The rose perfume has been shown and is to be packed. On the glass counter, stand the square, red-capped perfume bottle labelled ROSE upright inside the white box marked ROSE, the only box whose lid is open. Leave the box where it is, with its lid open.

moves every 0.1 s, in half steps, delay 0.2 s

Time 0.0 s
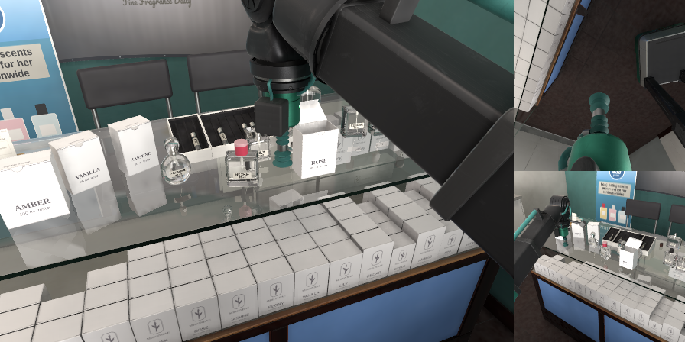C530 R505553344500600500590500456040e518513325

hold
R499500508
R493500523
R488502547
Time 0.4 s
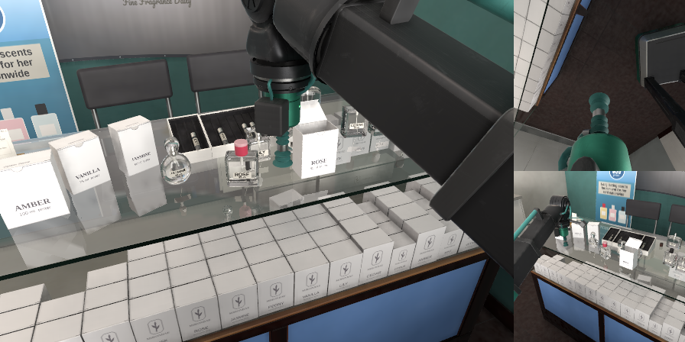C530 R505553345500600500590500456040e518513325

R483504573
R477504594
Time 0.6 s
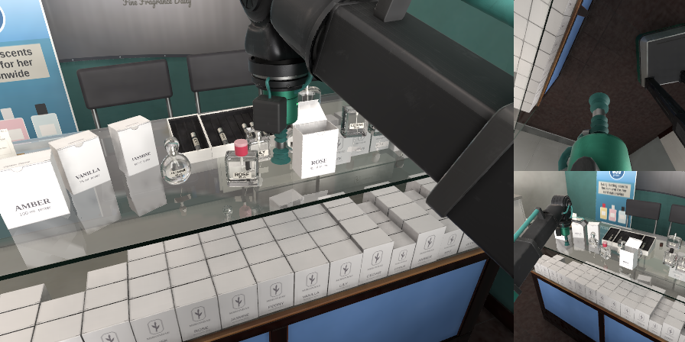C530 R504553349500600500590500456040e517513329

R474504606
R473504610
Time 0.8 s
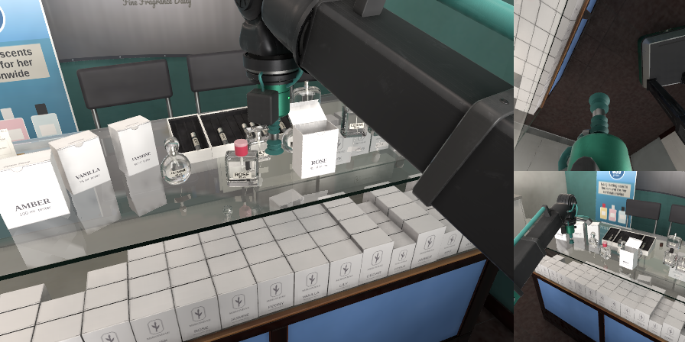C530 R502553358500600500590500456040e514513339

R473506610
R472506611
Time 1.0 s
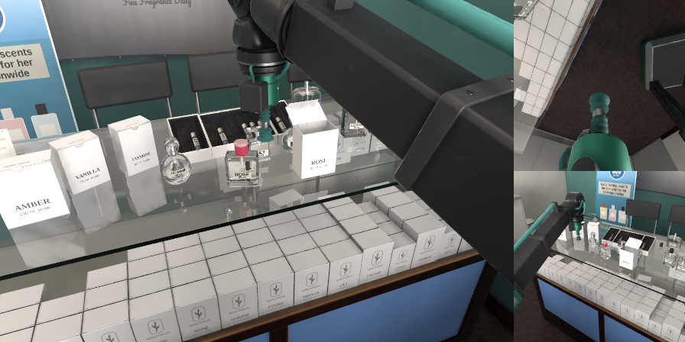C530 R499554370500600500590500456040e511513350

R474506612
R473510610
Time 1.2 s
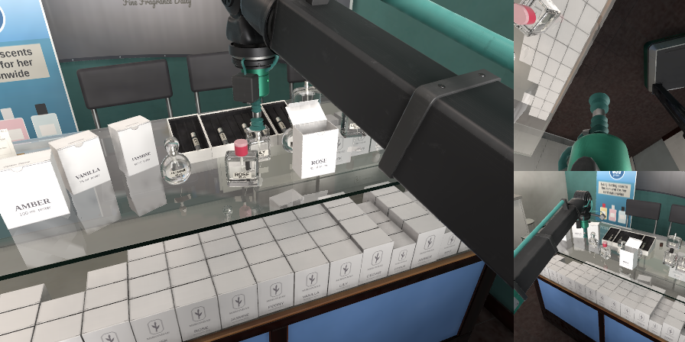C530 R496554382500600500590500456040e508513361

R473516610
R477528600
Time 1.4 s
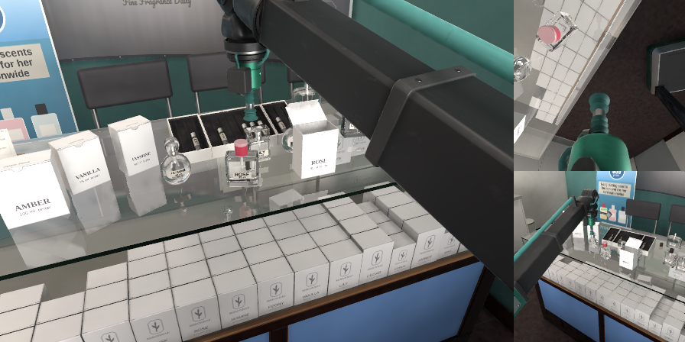C530 R493555393500600500590500456040e505514372

R479538588
R485542563
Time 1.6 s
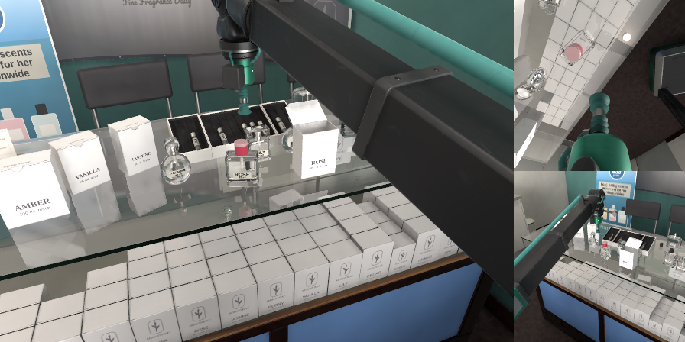C530 R490558404500600500590500456040e502516383

R492536533
R498526510
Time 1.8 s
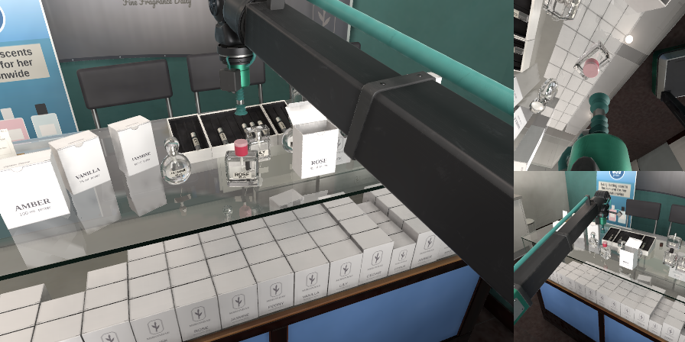C530 R489562411500600500590500456040e500519390

R499512502
R500502500
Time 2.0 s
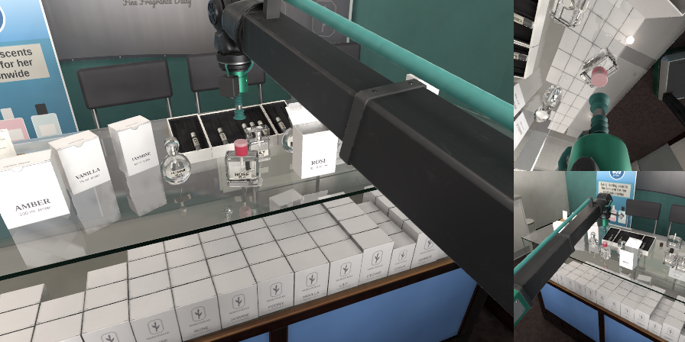C530 R488565413500600500590500456040e500522391

hold
hold
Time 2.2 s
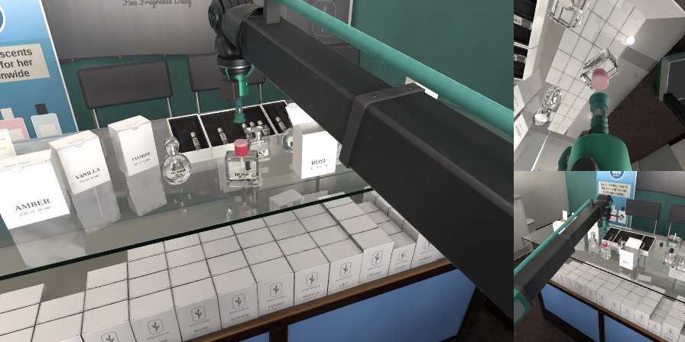C530 R488566413500600500590500456040e500523391

hold
R500512500
R503526499
R503540499
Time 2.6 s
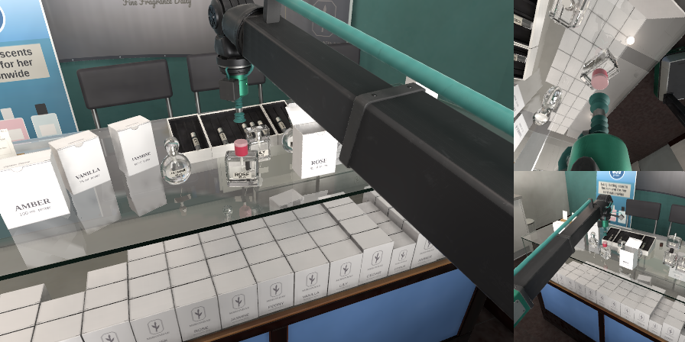C530 R488566413500600500590500456040e500523391

R502544501
R500538500
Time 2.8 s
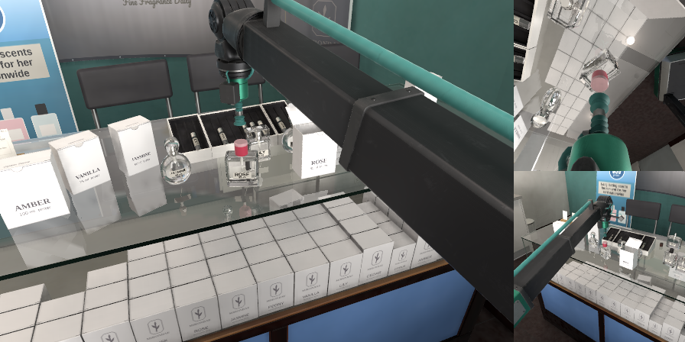C530 R488568413500600500590500456040e500525391

R500526500500500500460
R500516500
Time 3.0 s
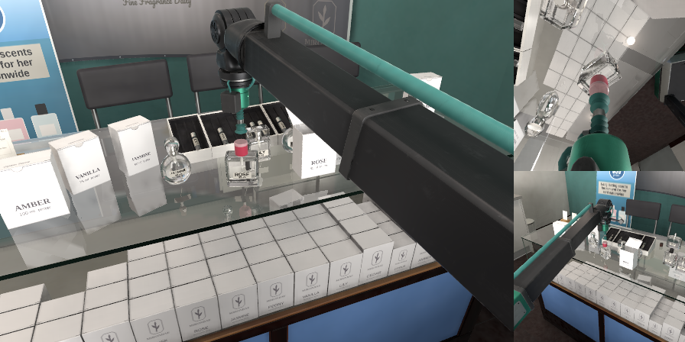C530 R489573413500600500590500456040e500529391

R500512500
hold
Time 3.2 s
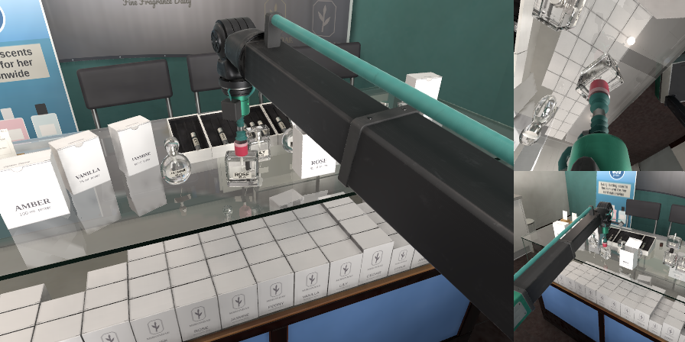C530 R489576413500600500590500456040e500532391

hold
hold
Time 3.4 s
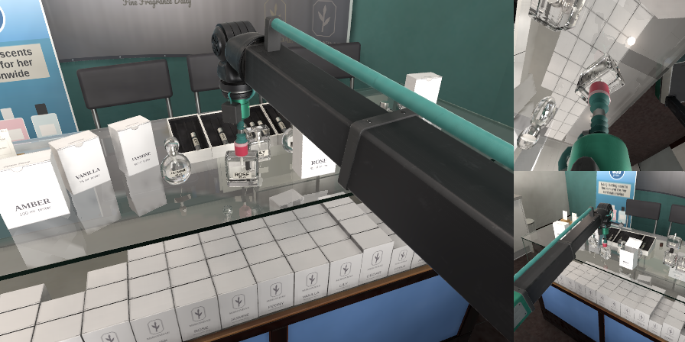C530 R489577413500600500590500456000e500533391

hold
hold
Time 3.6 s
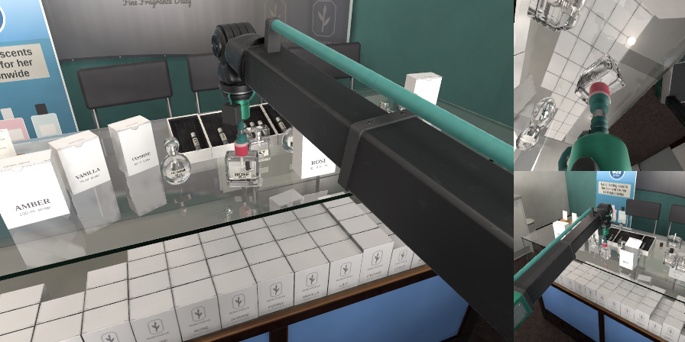C530 R489577413500600500590500456000e500533391

R500484500
R500466500
R500434500
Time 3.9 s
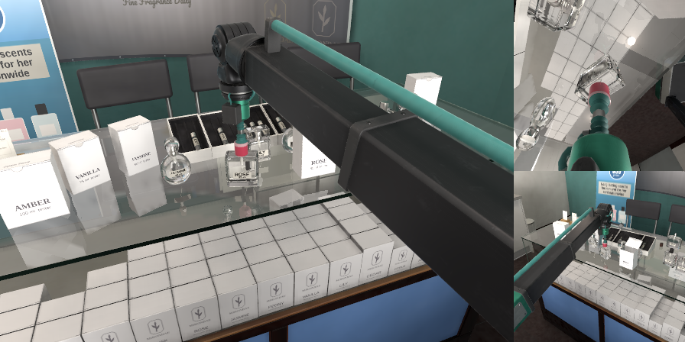C530 R489577413500600500590500456000e500532391

R501408498
R501388498500494500500
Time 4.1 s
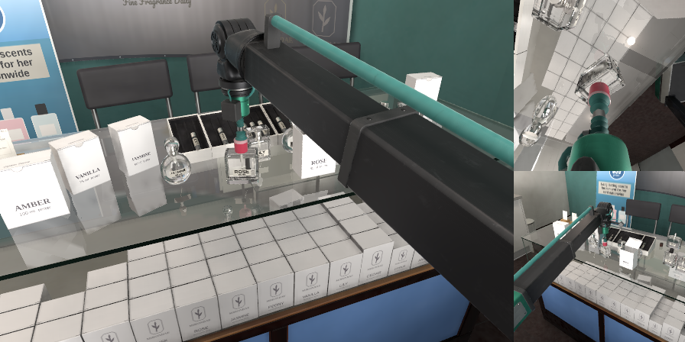C530 R488573413500600500590500456000e500527391

R504384500500488500500
R518384505500484500500
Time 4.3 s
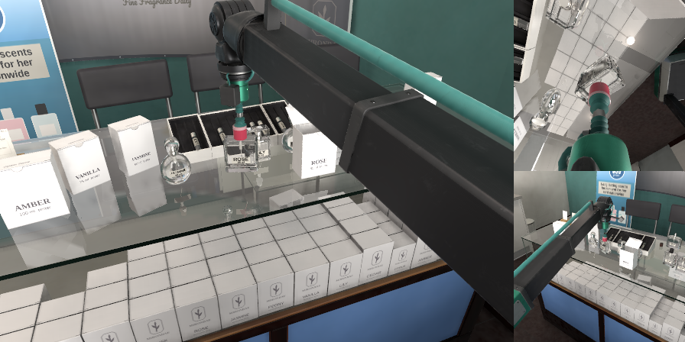C530 R488566413500600500590500456000e500522391

R537392510500482500500
R568420519500480500500
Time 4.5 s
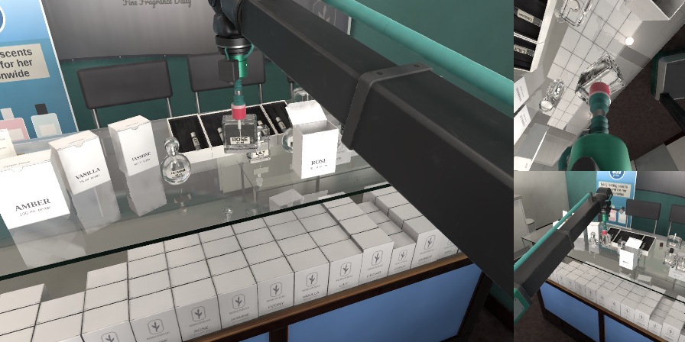C530 R489551413500600500592500461000e501507392

R592448527500478500500
R609476529500478500500
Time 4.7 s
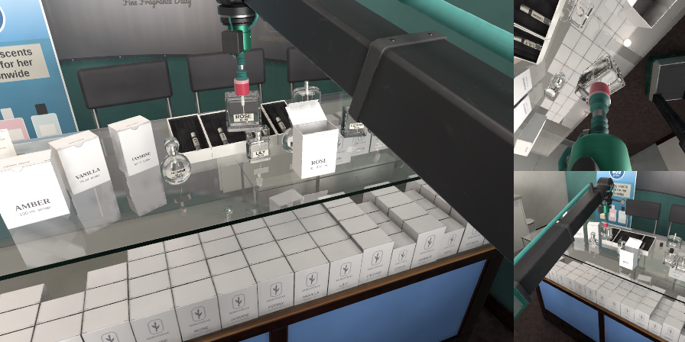C530 R493540414500600500594500467000e506498393

R613490530500480500500
R607500528500484500500
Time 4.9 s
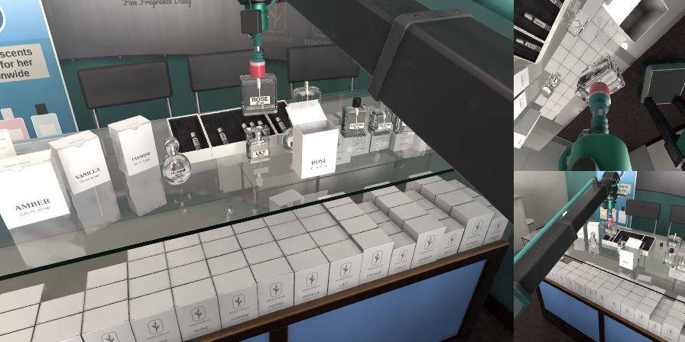C530 R504537417500600500597500475000e516496396

R592504527500486500500
R566510519
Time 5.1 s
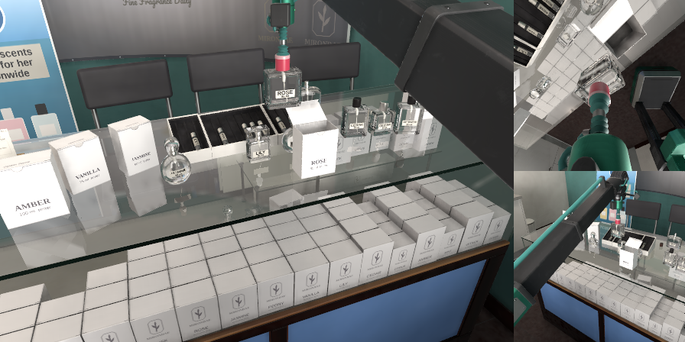C530 R516536420500600500598500482000e527496399

R539516511
R518512505
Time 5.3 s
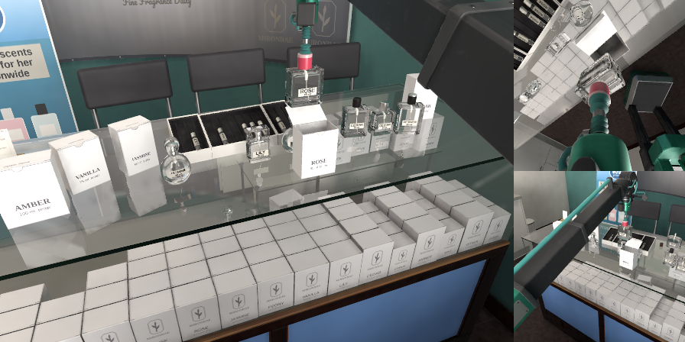C530 R523537422500600500599500485000e531496400

hold
hold
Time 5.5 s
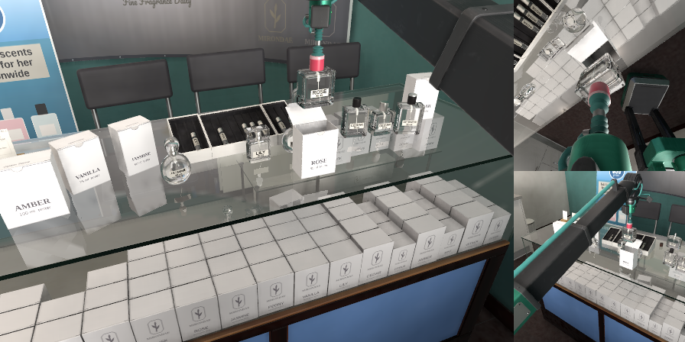C530 R528539424500600500599500486000e535498401

hold
R498512499
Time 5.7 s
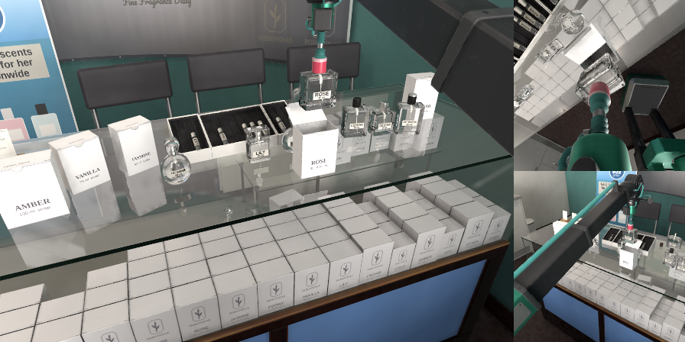C530 R528539424500600500599500486000e536499401

R499526497500498500500
R499544497
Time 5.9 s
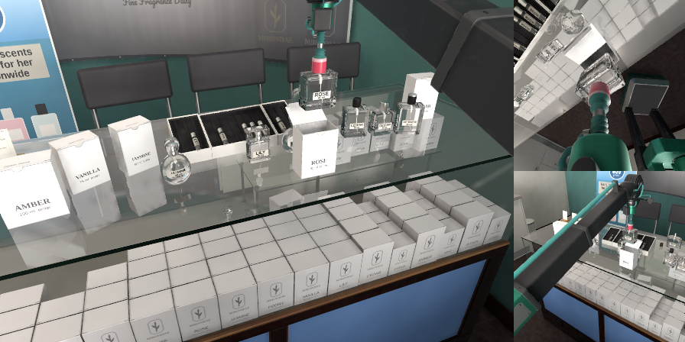C530 R528540424500600500599500486000e535499401

R500556500
R500560500
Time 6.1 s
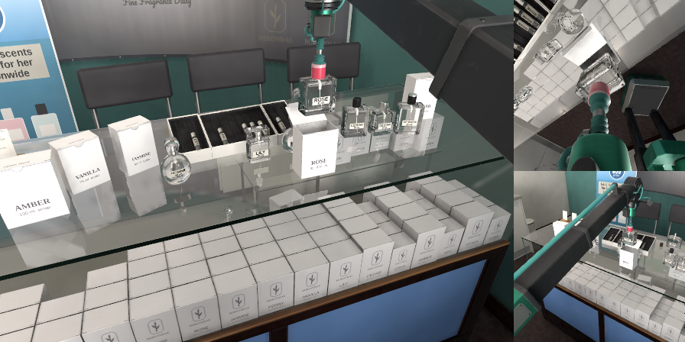C530 R528545424500600500599500487000e535504401

R500562500
R501572498
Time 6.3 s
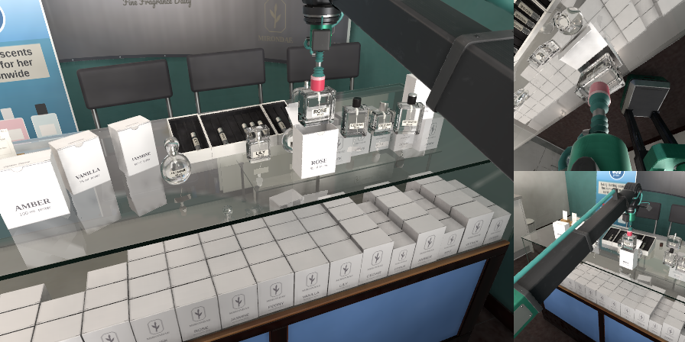C530 R528551424500600500599500487000e535509401

R500584500
R500582500
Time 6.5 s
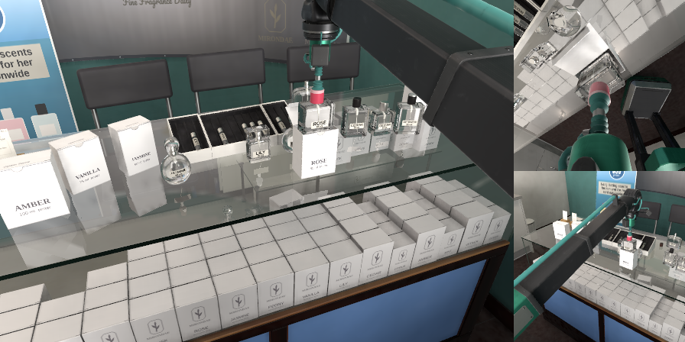C530 R528558424500600500599500487000e535516401

R500566500
R501546498
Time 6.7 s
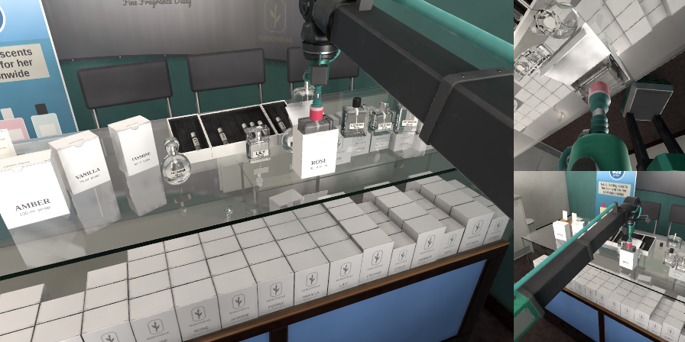C530 R528568424500600500599500487000e535524401

R501534498
R500520500
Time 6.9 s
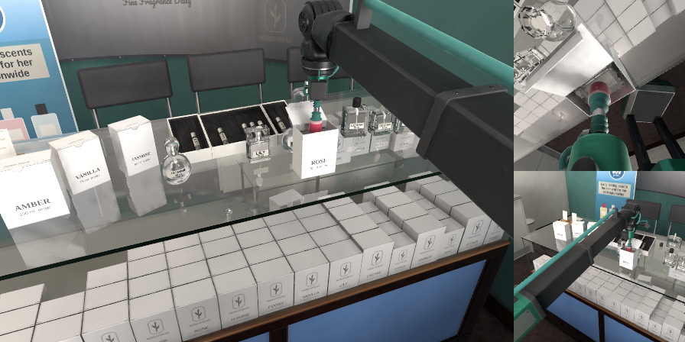C530 R528573424500600500599500487000e535529400

R500512500500500500530
hold
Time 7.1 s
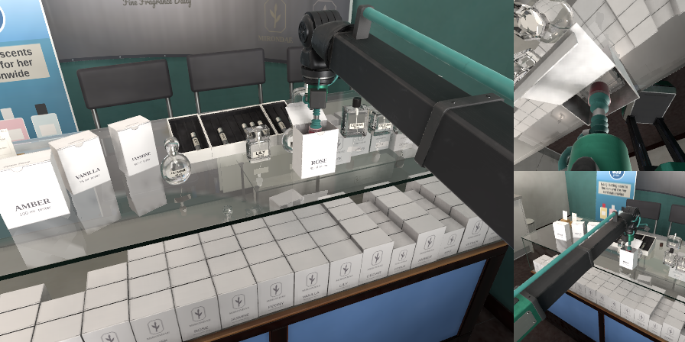C530 R528576424500600500599500487000e535532400

hold
hold
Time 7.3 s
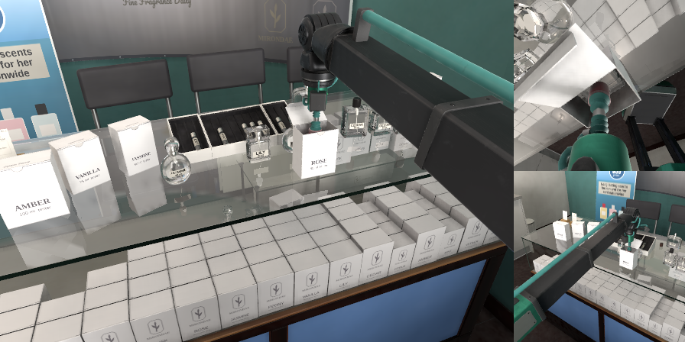C530 R528576424500600500599500487000e535532400

hold
hold
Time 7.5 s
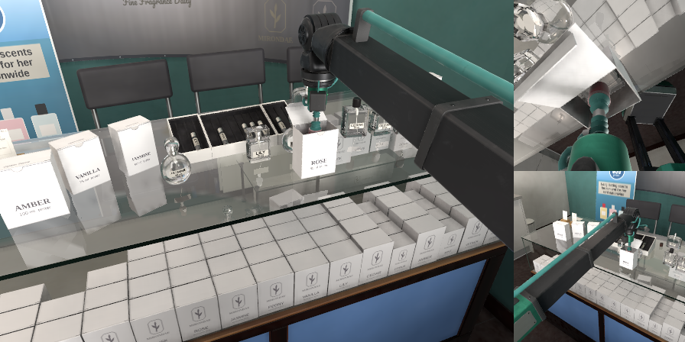C530 R528577424500600500599500487040e535532400

hold
hold
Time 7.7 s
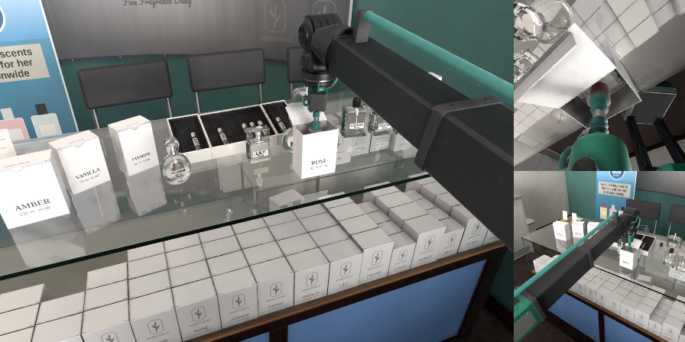C530 R528577424500600500599500487040e535532400

R502486501
R502468501
R500440500
R500416500
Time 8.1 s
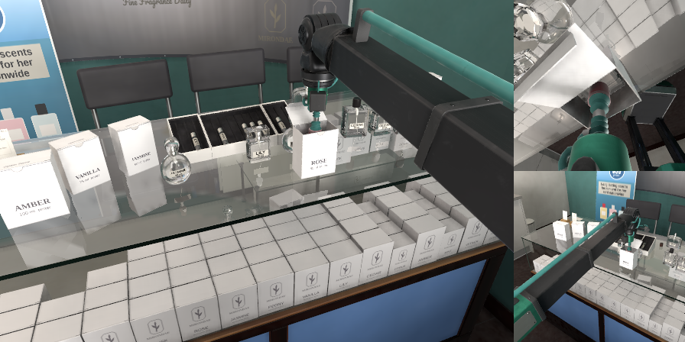C530 R528575424500600500599500487040e536530400

R500406500
R500410500
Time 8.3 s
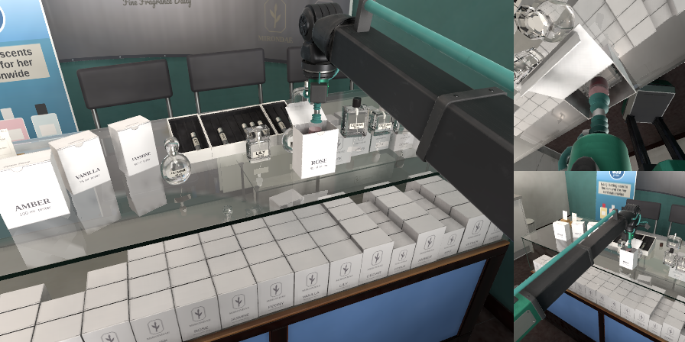C530 R528570424500600500599500487040e536526400

R500430500
R500454500
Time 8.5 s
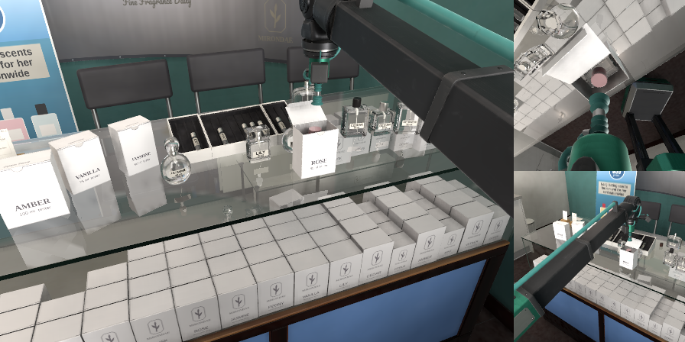C530 R528558424500600500599500487040e535513401

R500478500
hold
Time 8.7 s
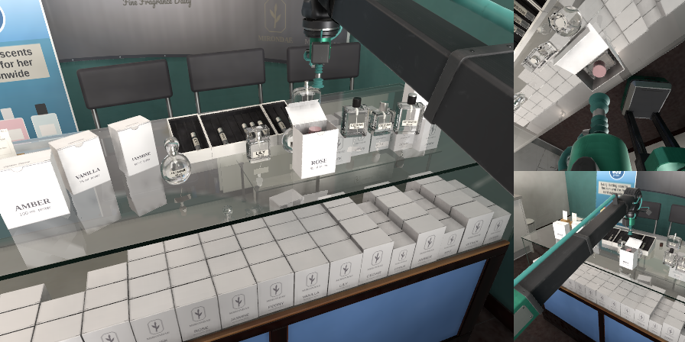C530 R528551424500600500599500487040e535509401

R501500498
hold
